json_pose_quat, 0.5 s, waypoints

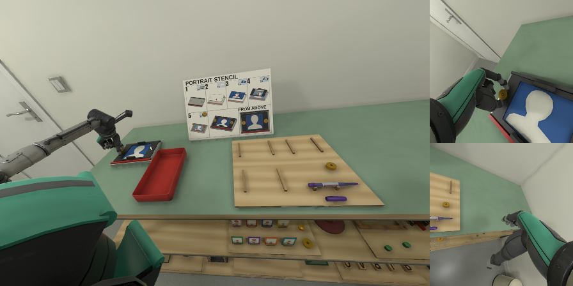R 532 -199 242, 0 0 -100, 100 0 0, 96, tips 15 -12 123, 21 106 124, 4 106 125, -13 107 122, -28 104 102. L 249 809 39, 0 0 -100, 8 -100 0, 6, tips -2 -32 124, 31 -61 126, 7 -45 69, -10 -42 62, -21 -40 56. Base. Head 41 26. Camera 167 60 409, 56 59 -58, 64 -76 -14
{"right": {"position": [0.532, -0.199, 0.242], "rotation": [0.001, -0.707, -0.707, 0.001], "gripper": 0.096, "thumb": [0.015, -0.012, 0.123], "index": [0.021, 0.106, 0.124], "middle": [0.004, 0.106, 0.125], "ring": [-0.013, 0.107, 0.122], "little": [-0.028, 0.104, 0.102]}, "left": {"position": [0.249, 0.809, 0.039], "rotation": [0.000, -0.999, -0.040, 0.000], "gripper": 0.006, "thumb": [-0.002, -0.032, 0.124], "index": [0.031, -0.061, 0.126], "middle": [0.007, -0.045, 0.069], "ring": [-0.010, -0.042, 0.062], "little": [-0.021, -0.040, 0.056]}, "base": [0.000, 0.000, 0.000], "head": [0.715, 0.460]}

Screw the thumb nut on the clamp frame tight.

{"left": {"position": [0.250, 0.809, 0.039], "gripper": 0.007, "thumb": [0.016, -0.034, 0.122], "index": [0.016, -0.059, 0.124], "ring": [-0.010, -0.042, 0.061]}, "head": [0.713, 0.460]}
